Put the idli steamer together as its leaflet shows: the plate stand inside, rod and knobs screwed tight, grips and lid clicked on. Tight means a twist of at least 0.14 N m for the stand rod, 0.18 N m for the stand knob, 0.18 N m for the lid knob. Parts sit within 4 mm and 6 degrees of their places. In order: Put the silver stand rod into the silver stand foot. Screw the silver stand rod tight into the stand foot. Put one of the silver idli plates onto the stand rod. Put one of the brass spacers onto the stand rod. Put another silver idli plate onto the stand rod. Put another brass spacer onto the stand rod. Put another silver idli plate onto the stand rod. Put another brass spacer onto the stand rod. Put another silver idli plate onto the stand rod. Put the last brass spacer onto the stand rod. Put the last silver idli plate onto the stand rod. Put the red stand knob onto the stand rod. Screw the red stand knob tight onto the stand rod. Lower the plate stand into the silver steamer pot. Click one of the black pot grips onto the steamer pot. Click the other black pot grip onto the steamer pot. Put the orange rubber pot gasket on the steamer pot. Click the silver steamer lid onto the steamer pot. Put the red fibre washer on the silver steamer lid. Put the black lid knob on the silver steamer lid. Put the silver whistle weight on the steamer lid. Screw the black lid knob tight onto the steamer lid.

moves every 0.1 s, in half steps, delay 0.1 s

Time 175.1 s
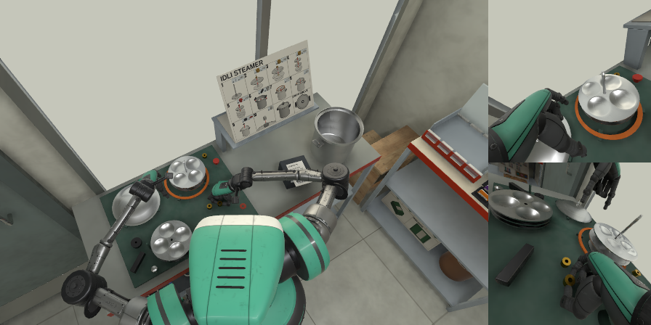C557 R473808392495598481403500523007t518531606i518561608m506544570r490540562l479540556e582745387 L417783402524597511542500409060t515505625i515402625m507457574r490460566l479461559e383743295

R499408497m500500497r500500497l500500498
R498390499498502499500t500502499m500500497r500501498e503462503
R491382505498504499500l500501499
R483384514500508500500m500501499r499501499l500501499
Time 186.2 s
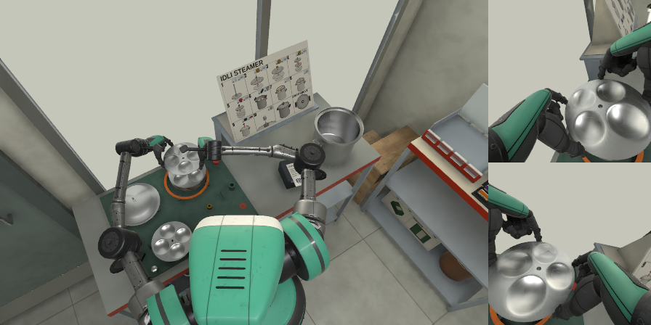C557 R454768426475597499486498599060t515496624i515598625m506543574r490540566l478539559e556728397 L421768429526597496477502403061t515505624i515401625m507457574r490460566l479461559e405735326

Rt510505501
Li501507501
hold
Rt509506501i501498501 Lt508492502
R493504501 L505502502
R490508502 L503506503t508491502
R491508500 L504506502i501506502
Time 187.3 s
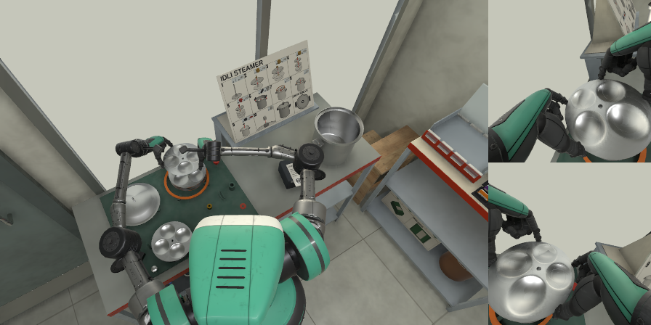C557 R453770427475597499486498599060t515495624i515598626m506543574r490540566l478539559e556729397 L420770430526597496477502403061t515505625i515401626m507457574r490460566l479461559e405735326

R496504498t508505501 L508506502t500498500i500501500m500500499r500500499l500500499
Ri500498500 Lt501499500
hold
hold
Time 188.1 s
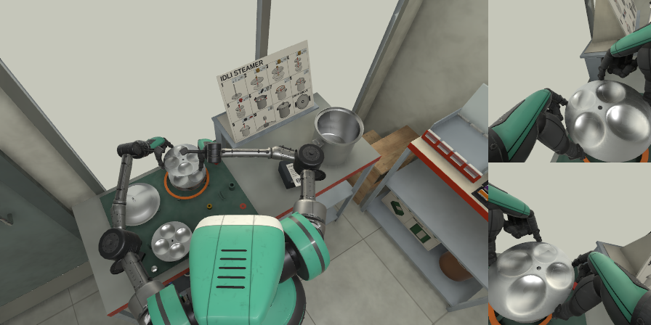C557 R453772426474597501486496599060t516496624i515598625m506543574r490540566l478539559e556730397 L421772430525597499478504403063t512507624i514402626m507456573r490460565l479461559e403737324

R496506498504502502500t505505501 L504508495
R496508498 L505508498
R496508498 L505508498
L505506498
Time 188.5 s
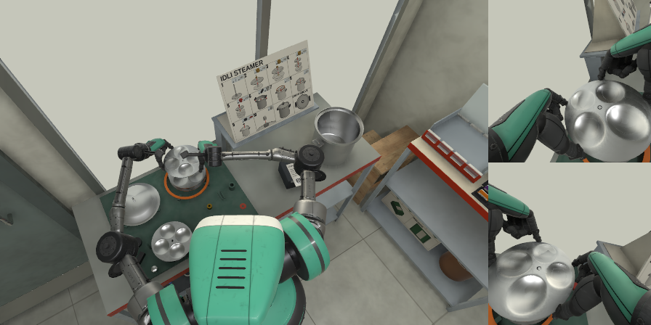C557 R453773426474596502486494599060t517496624i515599625m506543574r490540566l478539559e556731397 L421773429525597500478505403063t512507624i513402626m507456573r490460565l479461559e402738323

Rt504504501
Rt503504501
hold
Rt502504501i500498501
hold
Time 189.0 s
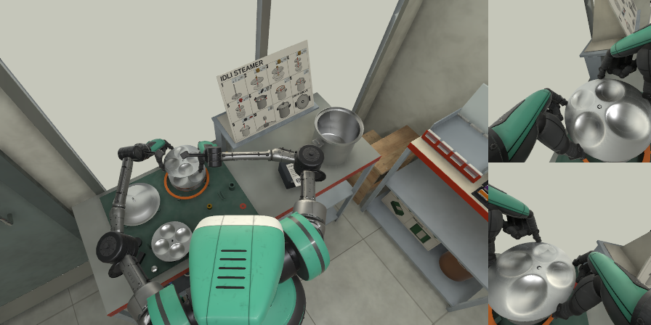C557 R453774426474596502486494599060t517496625i515599626m506543574r490540566l478539559e556731397 L421774429525597500478505403063t512507624i513402626m507456573r490460565l479461559e402739323

Rt502503501 L504502500500500500500
R498498499496500500500t501503500i501498500 L504502500500498500500e496492498
R498496499494498499500t499501500i500499500r500500499 L504502502497494501500e498492499
R498496499492498498500m500500499l501500499 L503502503493496501500e511492509
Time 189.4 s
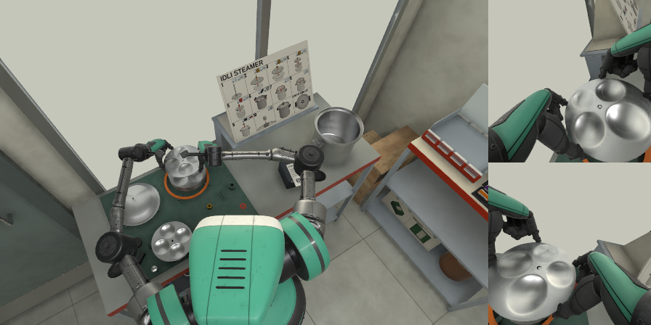C557 R453773426474597501486496599059t516497625i515599626m506543574r490540566l478539559e556731397 L421774430525597500480505402062t513507624i514403626m507456573r490460565l479461559e402738323

R498496499492500498500 L504504502488500501500
Ri501499501r500500499 L506502501493504501500
R500498500497500501500m500500499 L508502497497506501500
R498496499 L509498495500506500500
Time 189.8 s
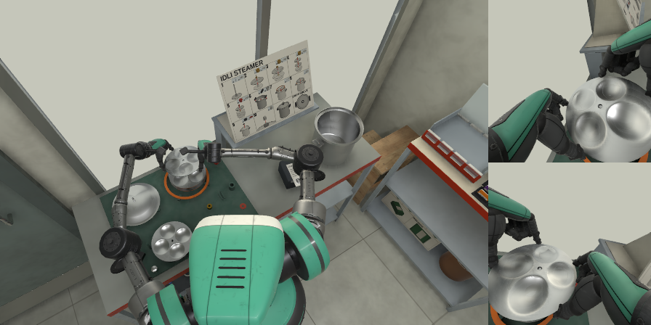C557 R453773427474597496486500599061t515496625i514600625m506544573r490540565l479539558e556731397 L421775430523597494479499402062t513508624i514403626m507456573r490460565l479461559e405736326

R496496498500502500500
R496498498503502499500 L507494499
R496500498504500500500 L507490499503502499500
R498500499506500501500 L507488499
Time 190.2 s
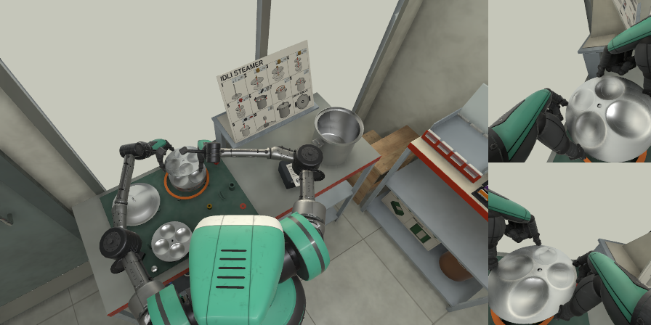C557 R453773427475597497487499599062t513495624i514600625m506544572r490540565l479539558e555731397 L421774429523597495478500403062t513507624i513403626m507456573r490460565l479461559e405736325

R499498497506500501500 L507490499503502499500
L507494499
R498498499502500501500
L505498498501500498500
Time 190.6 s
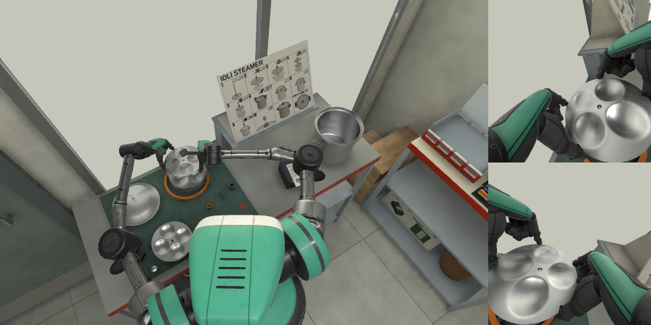C557 R453773426474597500487497599062t513495624i514600625m506544572r490540565l479539558e555731397 L422773429523597496477501403062t512507624i513403626m507456573r490460565l479461559e404736325

hold
hold
hold
R500500500500498500500 L504498502500496500500
R501498498500496500500 L502498505498492499500
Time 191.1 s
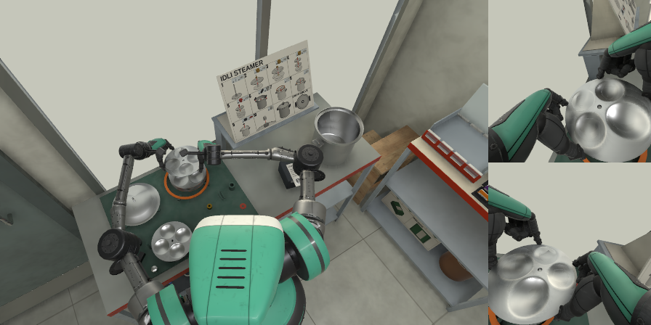C557 R453773426474597500487496599062t512495624i514600625m506544572r490540565l479539558e555731397 L422773429524597496478502403062t512507624i513403626m507456573r490460565l479461559e404737325

R501498498500496500500 L500498504498492499500
L501500503497494501500m500500499r500499499
R499498497500498500500 L501502503493496501500
R499498497t502501500 L503506503488500503500
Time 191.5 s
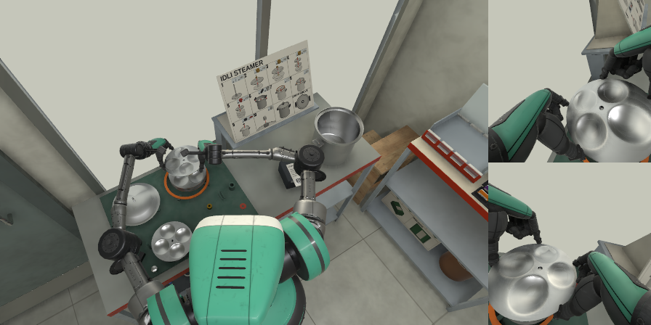C557 R453773427474597499485497599062t514496624i514601625m506544572r490540565l479539558e556731397 L421774430524597495483500401062t512508623i515405627m507456573r490460564l479461559e405736326

L505506504486502502500
L505504502486502502500
L506502501
hold
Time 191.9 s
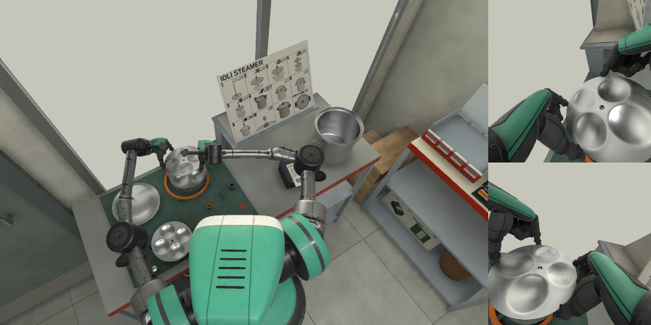C557 R453773426474597499485497599061t516496624i514601625m506544572r490540565l479539558e556731397 L421775430522597486482490402062t512508623i515405627m507456572r490459564l479461558e412733331

Rt499500501
hold
Rt500501500
hold
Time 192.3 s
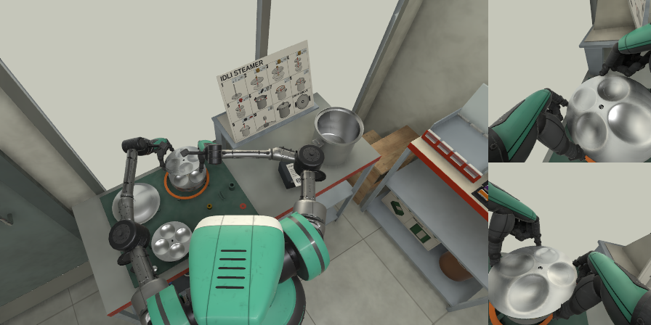C557 R453773426474597499485497599063t514494625i514601625m506544572r490540565l479539558e556731397 L421775430522597486482490402062t512508623i515405627m507456572r490459564l479461558e412733331

hold
Rt501500500
L504496500500500500500
R499500497504498502500 L503494499503500499500
R499502497510498502500 L503490499507500499500
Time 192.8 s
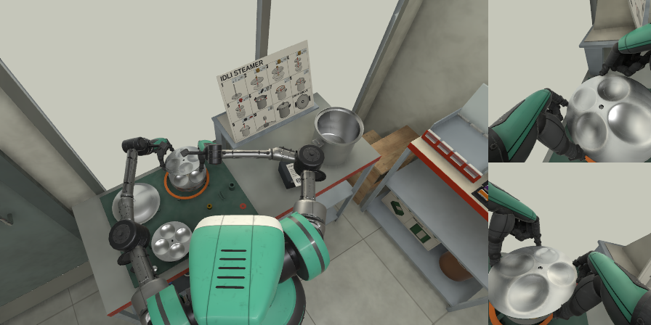C557 R453773426474597499485497599061t515496625i514601625m506544572r490540565l479539558e557731397 L421775430522597486482490402062t512508623i515405627m507456572r490459564l479461558e411734330

R497502497513500501500 L503488497510500498500
R498502495513500501500t501501500 L503488497510502498500
R497504497511500501500 L503490497508502497500
R499504497510500502500 L503492497508502497500
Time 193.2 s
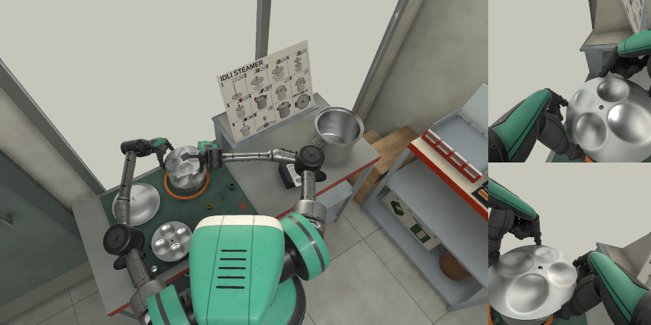C557 R453773426473596507485488598061t515496624i514601625m506544572r490540565l479539558e557732397 L421774430522597492481496402062t512508623i515405627m507456572r490459564l479461558e407735327

R499504497512500503500 L503492499508502497500
R499504497512500503500e500496500 L503490497508502497500
L505492498
R499500497503498499500 L504496500503500499500
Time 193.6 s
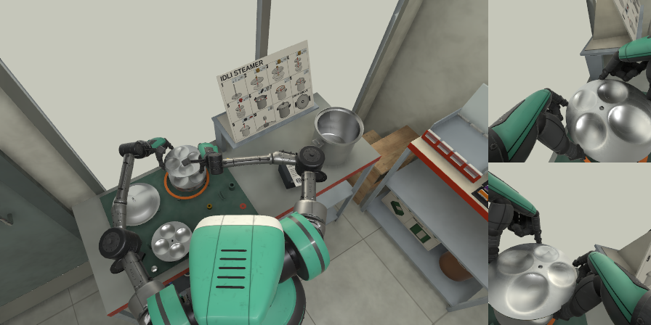C557 R453774426471595514486481597061t514496624i514600625m506544572r490540565l479539558e558732397 L421772430524597497479502402062t512508623i514405627m507456572r490459564l479461558e404736325

R498498499
hold
hold
R497500497504500502500 L503498499504500502500
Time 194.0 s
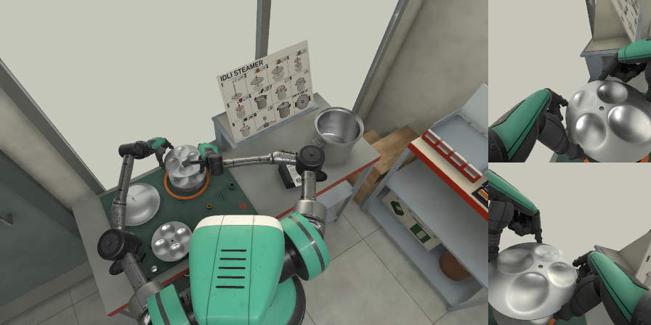C557 R453774426472595515485481597061t515496624i514600625m506544572r490540565l479539558e557732397 L421772430524597497480502402062t512508623i514405627m507456572r490459564l479461558e404736325

R499502497507500503500 L503498497507500503500
R499504497 L505500498
R498504499 L504502500
R498506499 L504504500
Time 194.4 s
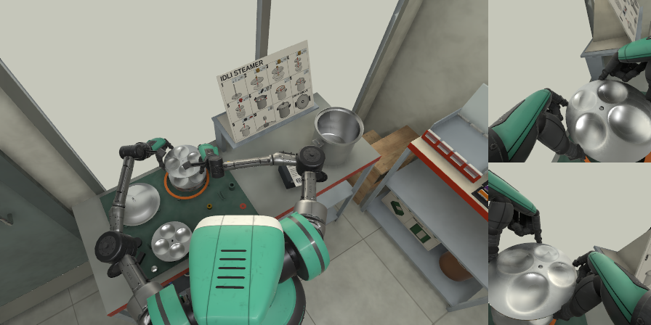C557 R453775426470594518486477596061t514496624i514600625m506544572r490540565l479539558e558732397 L421772430522597500479505402062t512508623i514405627m507456572r490459564l479461558e402737323

hold
R499502497502500501500 L504502500
R499502497
hold
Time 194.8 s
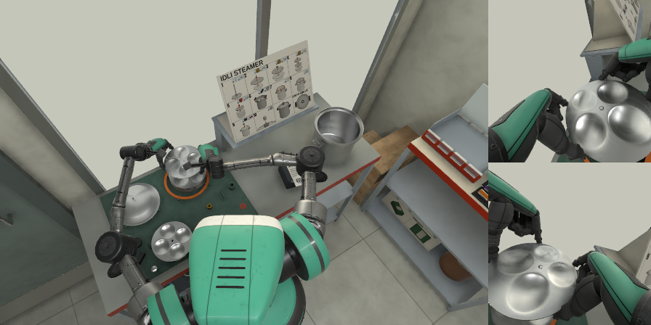C557 R453776426470594518486477596061t514495624i514600625m506544572r490540565l479539558e558733397 L421773430522597500479505402062t512508623i514405627m507456572r490459564l479461558e402738323

hold
Lt502496501
L503498499
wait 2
R498504499 L503504499503500499500
R498512499 L503512499
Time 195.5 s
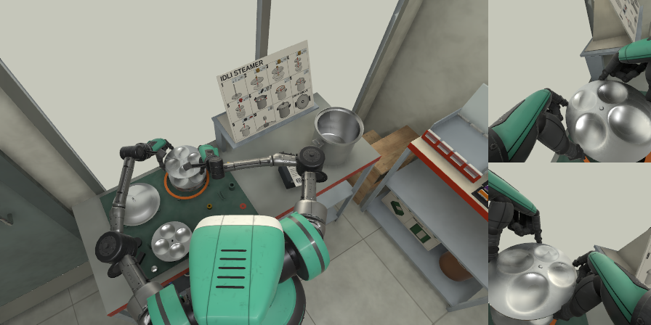C557 R453776426470594518486477596061t514495624i514600625m506544572r490540565l479539558e558733397 L421774430522597501480506402062t512508623i514405627m507456572r490459564l479461558e401738323

R498520499 L504520500e499504497
R498526499 L504526500
R498530499 L503530499
R499536497 L503534499
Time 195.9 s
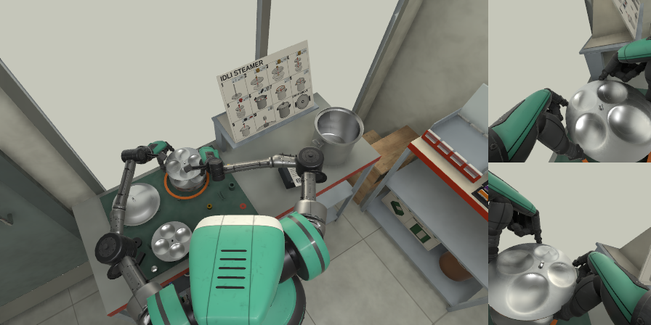C557 R453782426470594518486477596062t514495624i514600625m506544572r490540565l479539558e558735397 L421779430523597501480506402062t512507623i514405627m507456572r490459564l479461558e401740322

R498532499 L504530502
R498528499 L504528500
R499520497500498500500 L504522500
R499516497500496500500 L503514499
